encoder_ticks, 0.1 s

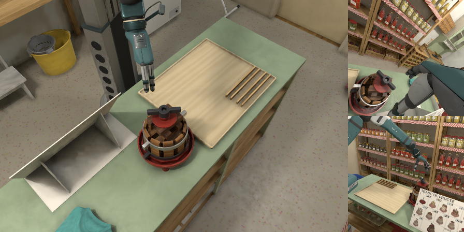R joints 56 30 98 16 0, 419 -500 381, -1 2 -100, 56 -83 -2, 96, tips 15 -10 124, 22 104 125, 4 104 126. Torso joints 802. Base. Camera 720 -993 992, -22 52 -83, 92 39 0
2682,2392,3160,2231,2048,96,15,-10,124,22,104,125,4,104,126,802,0,0,2048

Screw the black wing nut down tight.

done
